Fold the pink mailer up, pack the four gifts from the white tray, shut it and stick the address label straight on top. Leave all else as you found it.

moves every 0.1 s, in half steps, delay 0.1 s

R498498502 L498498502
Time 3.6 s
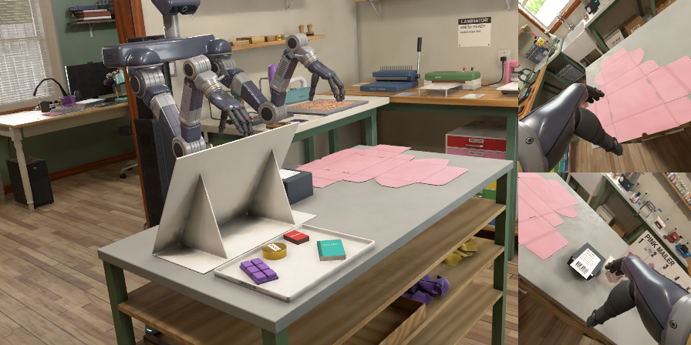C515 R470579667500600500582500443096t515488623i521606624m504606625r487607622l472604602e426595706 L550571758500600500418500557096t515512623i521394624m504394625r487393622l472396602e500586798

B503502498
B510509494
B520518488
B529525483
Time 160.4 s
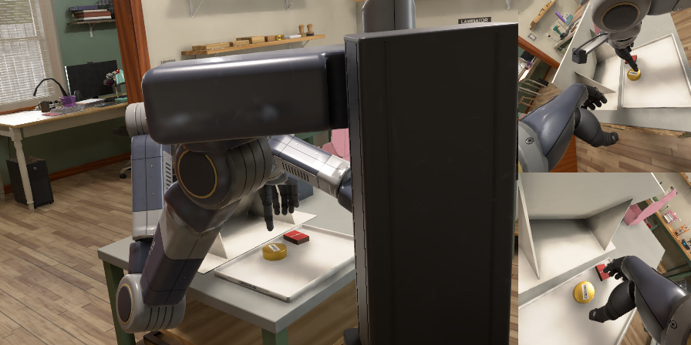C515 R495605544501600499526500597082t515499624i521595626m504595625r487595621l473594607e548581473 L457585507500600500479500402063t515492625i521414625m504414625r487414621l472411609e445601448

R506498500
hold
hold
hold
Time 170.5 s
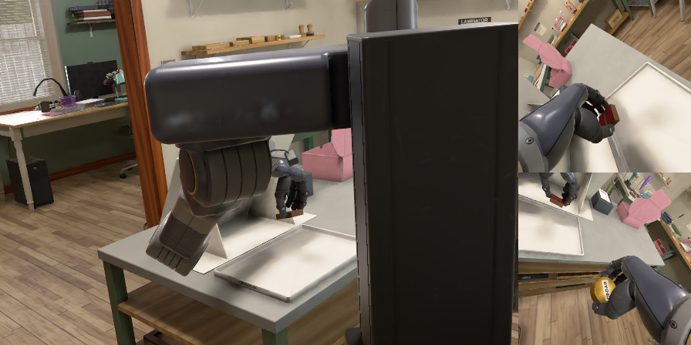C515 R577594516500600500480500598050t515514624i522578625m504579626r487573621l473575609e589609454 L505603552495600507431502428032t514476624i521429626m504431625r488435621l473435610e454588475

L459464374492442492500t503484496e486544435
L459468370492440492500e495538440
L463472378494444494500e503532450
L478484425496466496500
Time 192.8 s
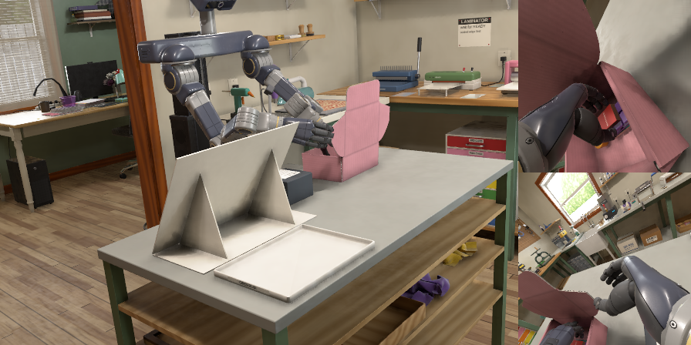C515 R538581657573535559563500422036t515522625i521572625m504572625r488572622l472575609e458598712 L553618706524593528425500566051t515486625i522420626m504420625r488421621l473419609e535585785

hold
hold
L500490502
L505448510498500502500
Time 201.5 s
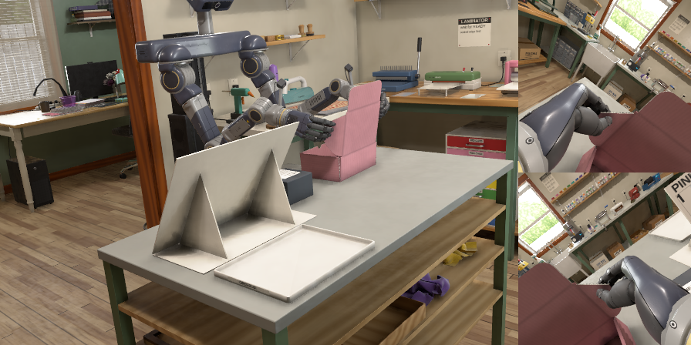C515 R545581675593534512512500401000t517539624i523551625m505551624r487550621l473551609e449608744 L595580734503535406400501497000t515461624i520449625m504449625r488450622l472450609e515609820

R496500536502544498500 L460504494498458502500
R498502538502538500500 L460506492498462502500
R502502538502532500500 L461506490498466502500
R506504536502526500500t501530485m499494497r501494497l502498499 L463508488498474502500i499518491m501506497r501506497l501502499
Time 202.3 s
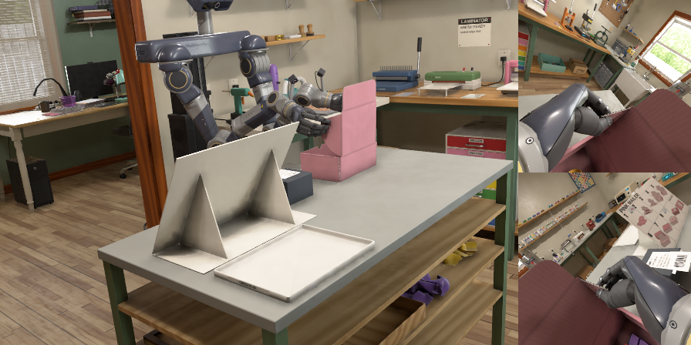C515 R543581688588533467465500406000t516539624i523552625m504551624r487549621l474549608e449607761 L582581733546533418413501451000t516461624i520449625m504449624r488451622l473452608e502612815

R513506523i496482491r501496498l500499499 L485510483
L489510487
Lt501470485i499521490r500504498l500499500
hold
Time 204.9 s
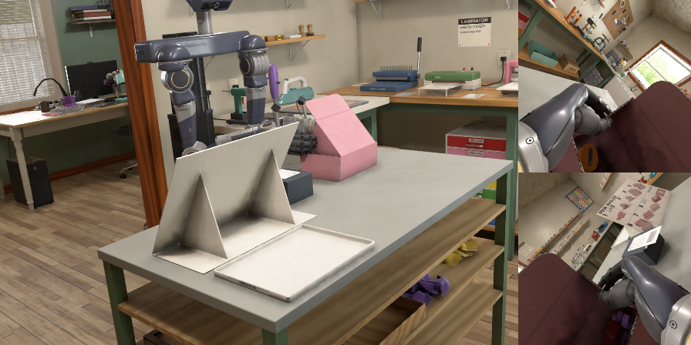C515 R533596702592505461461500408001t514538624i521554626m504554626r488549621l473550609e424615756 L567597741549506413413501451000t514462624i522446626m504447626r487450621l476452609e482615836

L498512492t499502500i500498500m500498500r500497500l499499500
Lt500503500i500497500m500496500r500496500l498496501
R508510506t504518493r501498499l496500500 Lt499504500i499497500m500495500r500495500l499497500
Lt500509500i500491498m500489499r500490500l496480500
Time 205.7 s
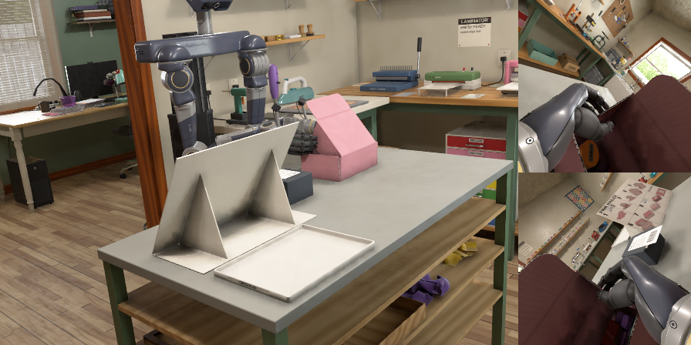C515 R534596702592506462462500408000t515538624i521554625m504553625r488549621l474549609e424615756 L567598740548508412412501452024t514472624i520431624m504434625r487436621l474430609e482615836

L479496523502502502500i501504501m499501500l498496499
L462486544504506502500t501497500i501496501m499501500r500500501l499499501
L459472554514512499500t500501500i500502501r500500499l500505501
L465460556526516497500t500503500i500501500m500499500r500499500l501504501
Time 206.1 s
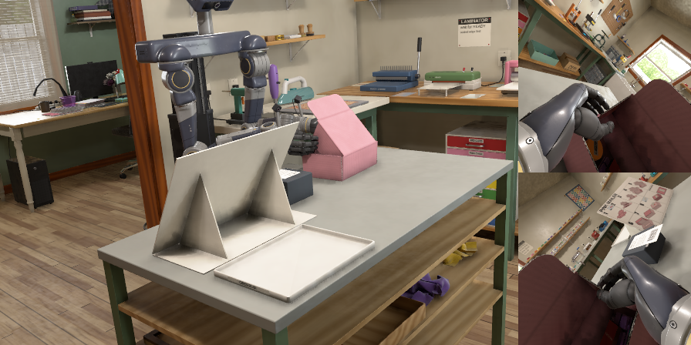C515 R534597702592506462462500407000t515538624i522552625m504552625r488550622l474549609e424615756 L562597746545511411411501455025t515471624i521430625m504433626r487433622l472425608e478614842

L475452546534520494500l501504500
L480450533538524492500l500501500e507496520
Ri498489495m500495497r500497499 L483444523543526490500t500502500i500498500m500498500r500498500l500499500e532506500
L485438511549526487500
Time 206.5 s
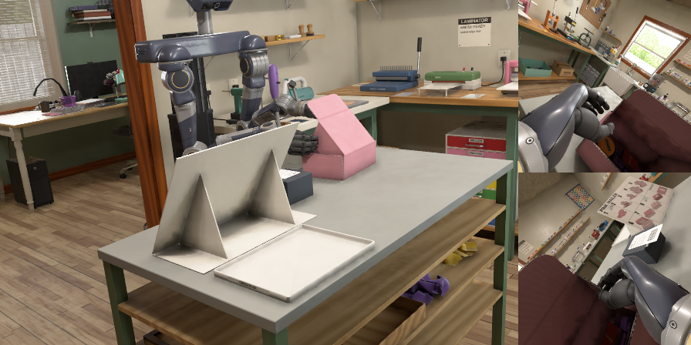C515 R534597702593506463463500407000t515538624i522552625m504552625r488550622l474549609e424615756 L556587756531533411405515472027t515474624i521432625m504432626r487432622l473429609e473612849

L484436499551528487500t500505500i500495500m500495500r500495500l500496500
L485438485549528487500t500505500i500495500m500495500r500495500l500495500
L489438475547528485500
L492440464547528485500t501506500i500495500m500495500r500494500l500494500
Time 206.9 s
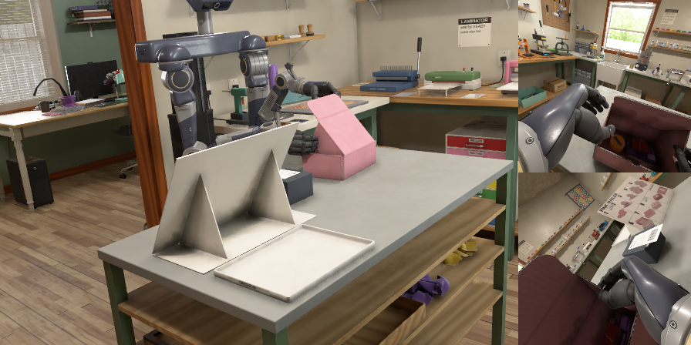C515 R534597702593506463463500407000t515538624i521552625m504552625r487550622l474549609e424615756 L553573755519562424405530501037t514479624i521427625m504427626r487427622l473425609e485615830

L495442448547526487500t501506500i500495500m500495500r500494500l500495500
L496442434547526487500t500502500i500499500m500499500r500499500l500499500e590424361
L497444416549528487500t500505500i500493500m500495500r500495500l500495500
Ri500491496m501496498r501496498 L500450402551528485500t500501500i500498500m501497500r500499500l500499500
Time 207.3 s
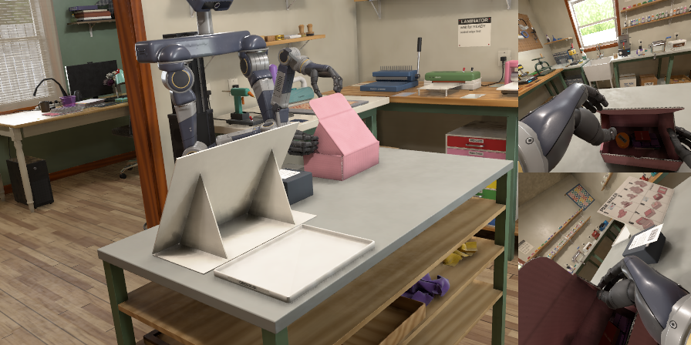C515 R534597702593506463463500407000t515538624i520551625m504552625r487550622l473549609e424615756 L552562743512584448411533532045t515484624i521424625m504424625r487423622l473421609e504604796

L502466390547526485500t500507500i500493500m501492500r500493500l500494500
L503488384541524488500m500495500l500495500
L500514388531520490500
L492536400524514491500
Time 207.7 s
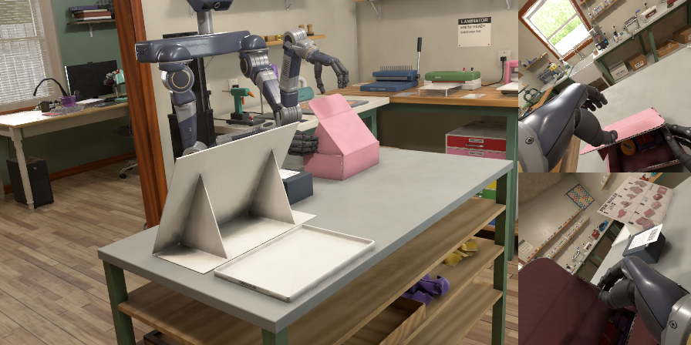C515 R534597702593506463463500407000t516538624i522551625m505552625r488550622l474549609e424615756 L553557719514597478423524559058t515490625i521417625m504416625r487416622l473413609e515585777

L490532436512508493500
L495514478502504498500
hold
hold
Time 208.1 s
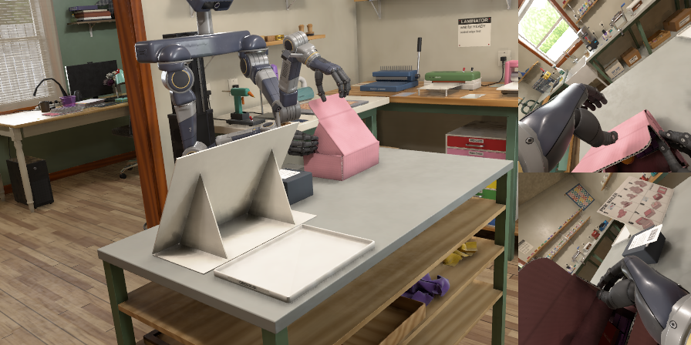C515 R534597702593506463463500407000t516538624i522551625m505552625r488550622l474549609e424615756 L552562708516598486427521566060t515491625i521416625m504416625r487415622l473413609e514581774

hold
hold
L500502500
hold
L500500500
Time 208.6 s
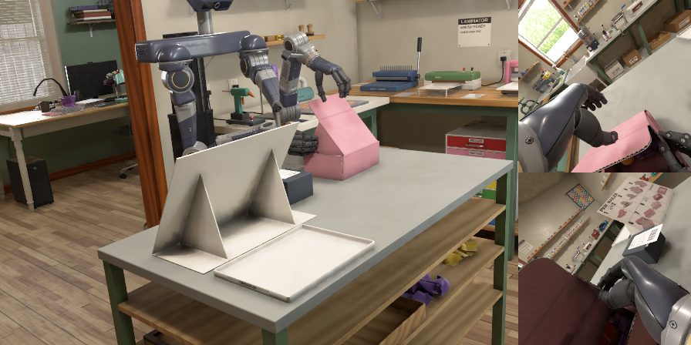C515 R534597702593506463463500407000t516538624i522551625m505552625r488550622l474549609e424615756 L552562708516598486427521565060t515491625i521416625m504416625r487415622l473413609e514582774

hold
hold
L485508515500498502500
L473516526502496504500t500502500i500498500m500498500r500498500l500499500
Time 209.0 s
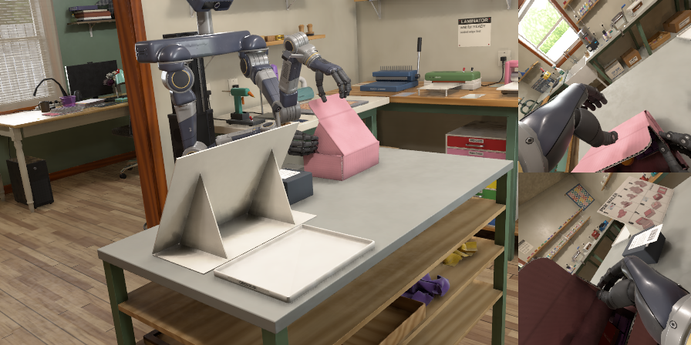C515 R534597702593506463463500407000t516538624i522551625m505552625r488550622l474549609e424615756 L552563708516598486427521565060t515491625i521416625m504416625r487415622l473413609e514582774

L473520522504498506500
Rl500499500 L481522515506500506500t500503500i500496500m500497500r500496500l500497500
L485526511506500508500t500506500i500496500m500496500r500496500
L488530509506500508500l500499500
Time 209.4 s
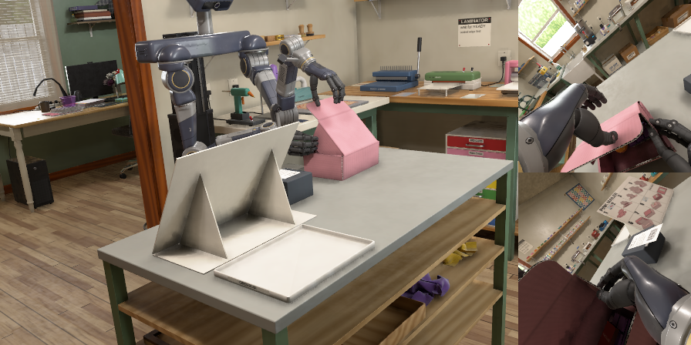C515 R534597702592507463463500407000t515538624i522551625m505552625r488550622l475549609e424615756 L547567712512599489426516565062t515490624i521413625m504413625r487412622l473410609e511585776

Ri498492497m500497499l497500500 L492538506508500508500t501511500i500495500m500495500r500495500l500496499
L494544504511500509500i500497500m500498500r500498500l500497499
L496546500509500510500t501513499i500495500m500495500r500495500l500495498
Rt505519493i500494497l494500500 L498544498506500508500t501513498i500497500m500497500
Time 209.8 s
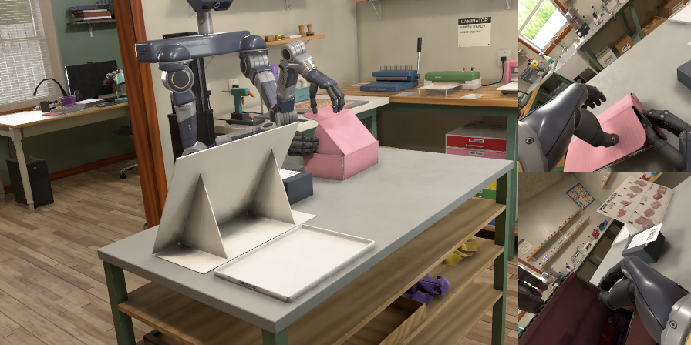C515 R534598703593507463463500407000t514537624i520551625m505552625r488550622l476549609e424615756 L545575714505600495425507565073t515496625i521408625m504409625r487408622l473407608e510587777

L500542498506500506500t501511498
L502538498504500506500t501503500i500501500r500500499l499500500
Rl493500500 L506532496t500491502i500504501m500502500l500501500
Rt506519493 L508526496t500493501i500499500m501500500l499500500
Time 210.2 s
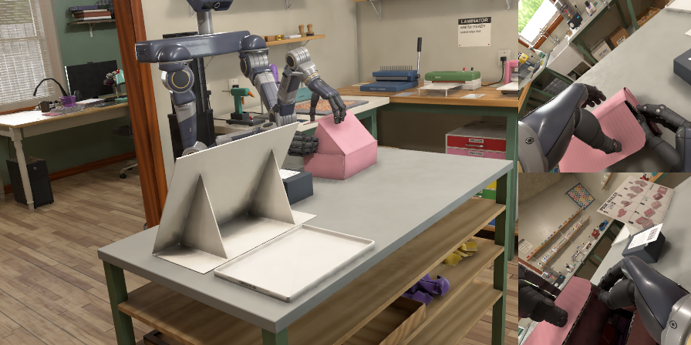C515 R534598702593507463463500407000t515537624i521551624m505552625r488550622l476550609e424615756 L546583713500600499425500566086t515507623i521406625m504406625r487406622l472405607e510589779

Rl492500500 L500510502t500493501i500499500m500499500r500499500l500499500
Ri499494498 L494490508498500496500t500494501l500501500
L490474509t500494501i500499500l501500500
Rt504514495i500495498m500498499l497499500 L492470506
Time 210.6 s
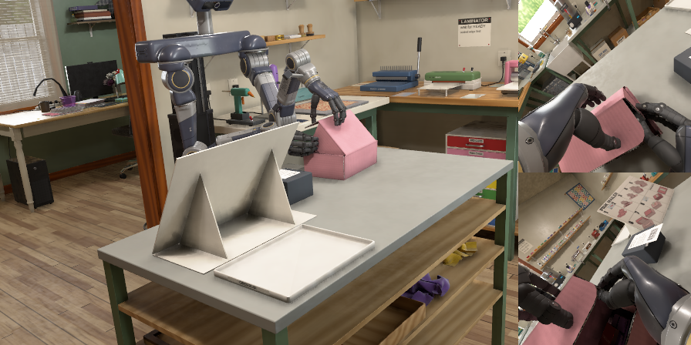C515 R534597702593507463463500407000t515537624i520551625m505552625r488550622l475550609e424615756 L545583714501600499425501566081t516502624i521406626m504406625r487405621l473406607e509590780

Rt501505499i500498499m500499500r500499499l498500500 L496480504t499495500l499497499
Rt500499500i500501500m500501500r500501500l500501500
Rt500498500i500502500m500502500r500502500l501502500
Rt500497500i500504500m500504500r500504500l502501499
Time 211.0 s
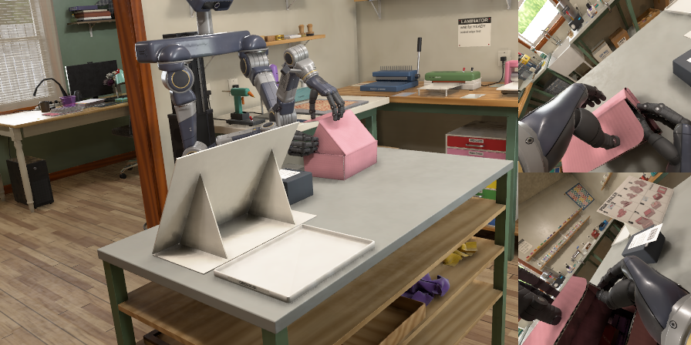C515 R534598702593507463463500407002t516535625i521552625m505552625r488551622l475550608e424615756 L544580714501600499425501566079t515499624i521405626m504405625r487405621l472404607e510589778

Rt500497500i500505500m500505500r500505500l500504500 Lt500498500
Rt500492499i500511500m500511500r500510500l497515501 Lt500499500
Rt500494499l497514501
Rt500496500i500507501r500509500
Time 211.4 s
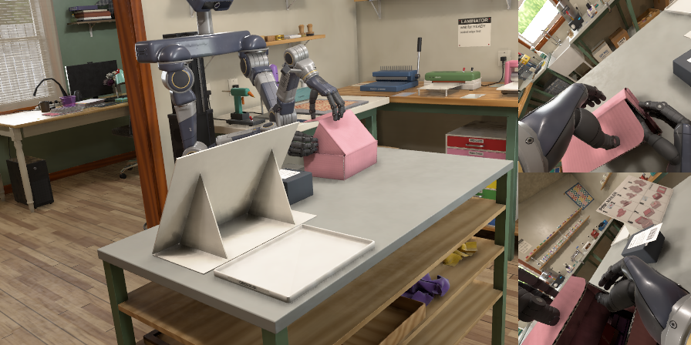C515 R534598702592507463462500407015t516530624i521560624m505561625r488559621l475560609e424615756 L545580714501600499425501566079t515499624i521405626m504405625r487405621l472404607e510589778

Ri500503501m499503500l498505500
R494498504500498500500
R473494520500496502500i500501500 Lt500500501
R450490535500492506500t499498500i500503500m500503500r500503500l500504500
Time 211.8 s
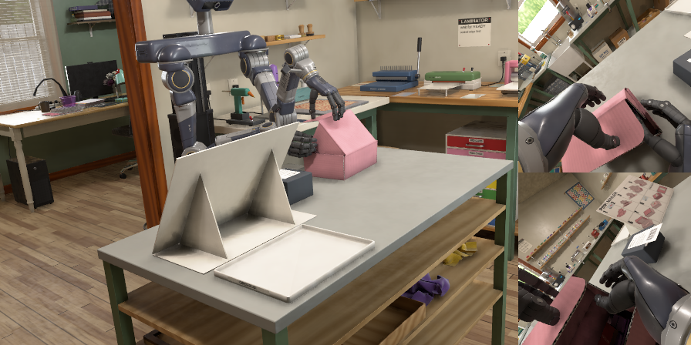C515 R533597703593507464463500407022t516528625i521565625m504565625r488565622l472567609e423615756 L545580714501600499425501566079t515500624i521405626m504405625r487405621l472404607e510589778

R443486525497482514500r500503500
R450482505491474523500t500497500i500504500m500504500r500504500l500504500
R467480486486466529500t500496500i500505500m500504500r500505500l500504500
R481480475484462531500 Lt499501499
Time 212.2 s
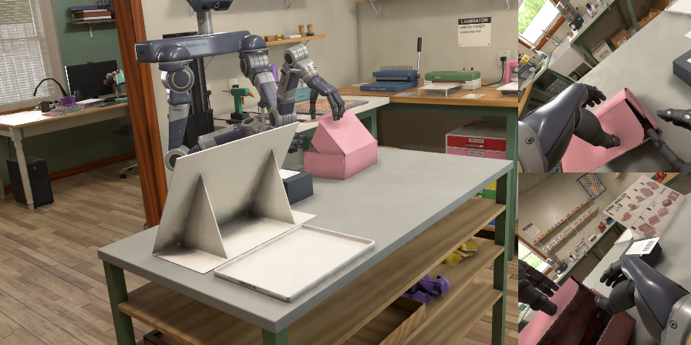C515 R522595707596519478479492403028t515525625i521568625m504569625r488569622l473571609e408615750 L544580714501600499425502566079t515499625i521405626m504405625r487405621l472404607e510589778

R489480475482464529500t500494500i500506500m500506500r500506500l500506500e479496491
R495484478483470525500e500500494 Lt500501499
R501488480485476521500
R503490478485478519500
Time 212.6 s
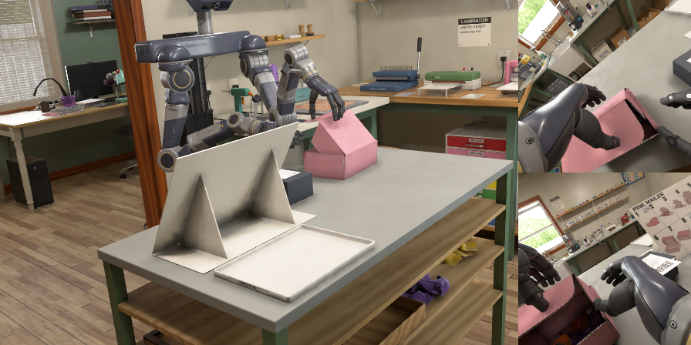C515 R520592702593537499507479403040t515520625i521575625m504575625r488575622l473577609e403614748 L545580714501600499425501566080t514500624i521405626m504405625r487405621l472404607e510589778

R503492480485476519500t500497500i500502500m500502500r500502500l500502500
R503494482487476521500t500496500i500503500m500503500r500503500l500503500
R503494482487476521500r500503500l500503500e588500539 L498500502
R503492482485474521500e596494525
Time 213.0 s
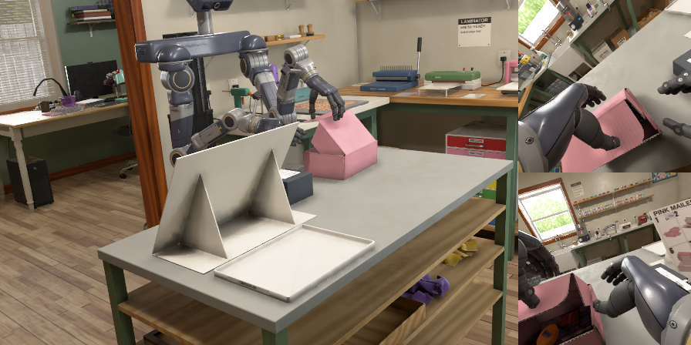C515 R521591697585551510528472408046t515516625i521577625m504577625r488578622l473580609e414615755 L545580714501600499425502566080t515501624i521405626m504405625r487405621l472404607e510589778

R503490480483474521500
R513492477479468525500t500494500i500506500m500506500r500506500l500506500
R528492468474458536500
R542492462470450542500t500494500i500506500m500506500r500506500l500505500 Lt501501501
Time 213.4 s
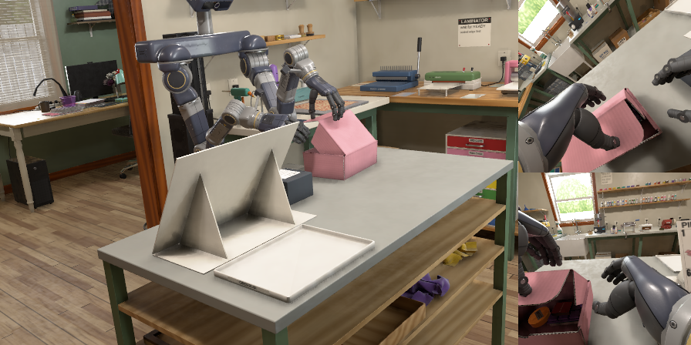C515 R523590692571568520553468422053t515513625i521581625m504581625r487582622l473585609e437612757 L544580714501600499425502566080t515500624i521405626m504405625r487405621l472404607e510589778

R554500461468446544500t500492500i500508500m500508500r500508500l500504500
R564508464468446544500t500494500i500506500m500506500r500506500l500504499
R570510470468448544500t500489500i500511500m500511500r500511500l500509497
R571518478470450542500t500494500i500505500m500505500r500505500l500505498 Lt500499500
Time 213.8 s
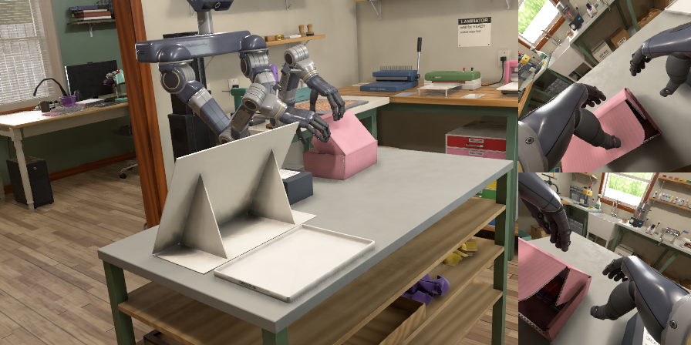C515 R535592683534591524588478459070t515505625i521589625m504589625r487590622l473590609e464597739 L545580714501600499425501566081t515502625i521405626m504405625r487405621l472404607e510589778

R572532492474458536500t500491500i500508500m500508500r500508500l499509496
R569550510478468527500
R564570530485478517500
R548568535490486509500
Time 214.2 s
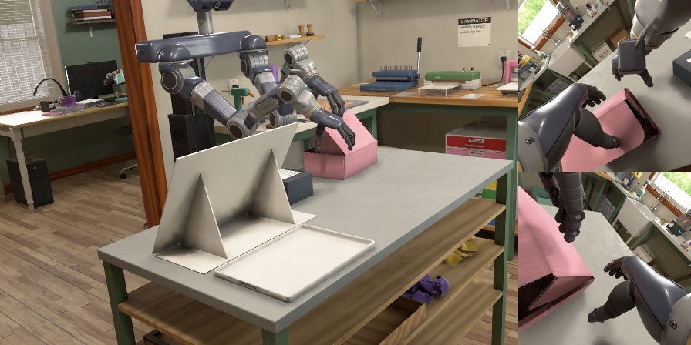C515 R549601682503599512600498490089t514494625i521599626m504598625r487599622l472599605e473583727 L545580714501600499425502566081t515501625i521405626m504405625r487405621l472404607e510589778

R523538523 Lt501499499
Rl500499501
hold
Rl500501500
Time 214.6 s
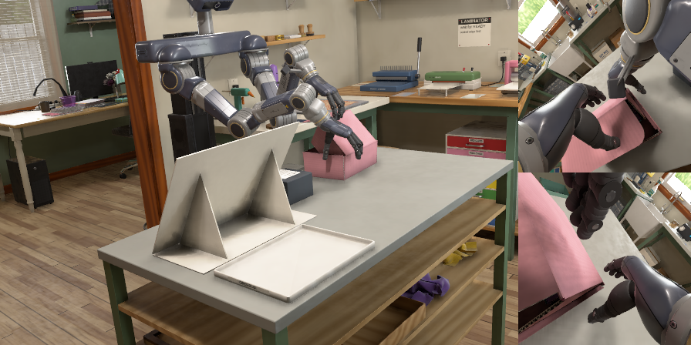C515 R554608685500600509600500495090t515494625i521599626m504599625r487599622l472599605e474583728 L544580714501600499425501566081t515501624i521405626m504405625r487405621l472404607e510589778

Rl500501500
hold
R502500504
R502502504 Lt500499501
hold
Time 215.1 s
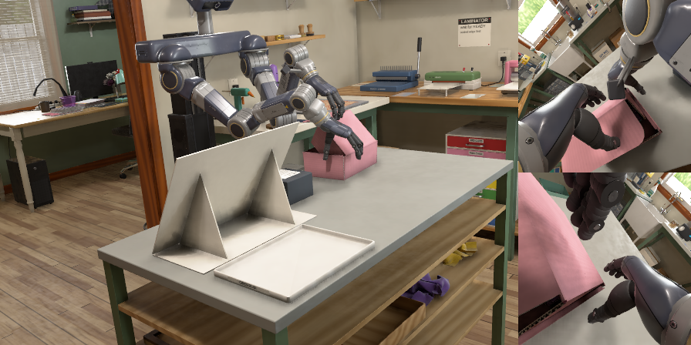C515 R554608685501600510600500494090t515494625i521599626m504599625r487599622l472600605e474583728 L544580714501600499425501566081t515501624i521405626m504405625r487405621l472404607e510589778

Lt500498501
hold
hold
R496506508500496500500 L498510504500494498500
R491518519498490502500 L500522506500488498500
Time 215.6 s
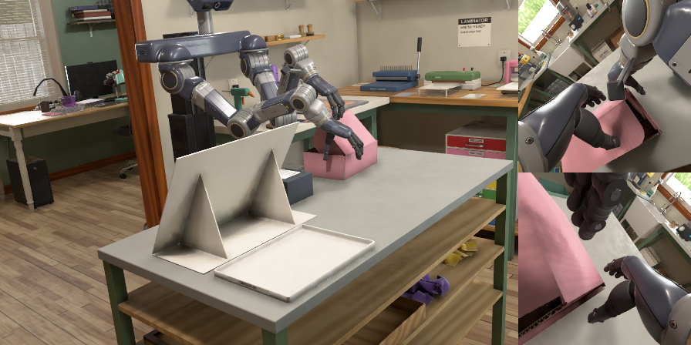C515 R554609686501600509600500495090t515494625i521599626m504599625r487599622l472600605e474583728 L545580714501600499424502565081t515501625i521405626m504405625r487405621l472404607e510589778

R487522521498490502500 L502530504500492500500
R489520515 L504532500500496502500i500501500m500501500r500502500l500501501
R492512508 L504530498494498492500t500497501r500503500l500503501
L502530500483500477500t501489501i500504501m500502500r500505500l500504502
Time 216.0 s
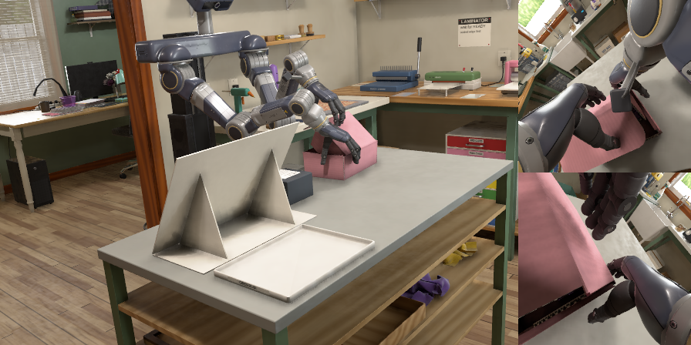C515 R552613689499600509600501500090t515494625i521599626m504599625r487599622l472600605e472586730 L545586714501600499421502561082t515503624i521406626m504406625r487406621l472405607e508591780

L500526504476500469500t501482501i500507501m500503500
L498520504476500469500m500503500
L498520502474500467500t500494501i499500500m501500500
Ri501499500 L498524502472500466500t500499500i500497499m500499500
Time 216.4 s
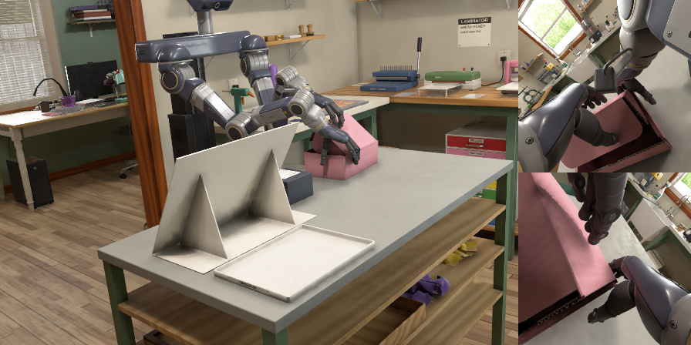C515 R552613689499600509600501500090t515494625i520600625m504599625r487599622l472600605e472587730 L546591714522596483424528558067t515492625i521412627m504409625r487410621l472408608e504602792

L494526506478500471500t500502500
L490524509487500483500
Ri501499500 L492516506491500490500t500496500i500502500m500502500r500503500l500503501
Lm500503500
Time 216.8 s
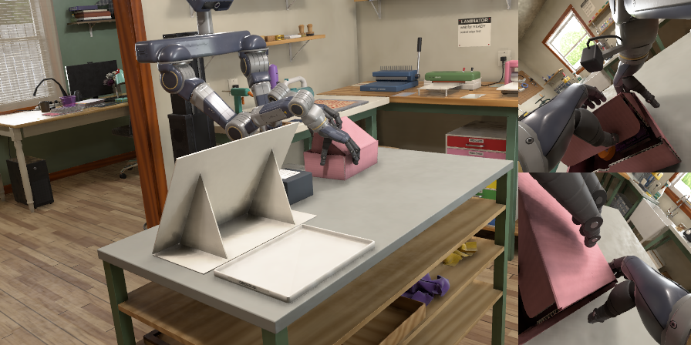C515 R552613689499600509600501500090t515494625i521600625m504599625r487599622l472600605e472587730 L545595715538588470431548553072t515495625i521409626m504408625r487410621l472409608e498610806

Ri501499501 Lr500503500
L500502500t500495500i500502500m500502500r500502500l500502500
Li500502500m500502500r500502500
Li500502500m500502500r500502500l500502500
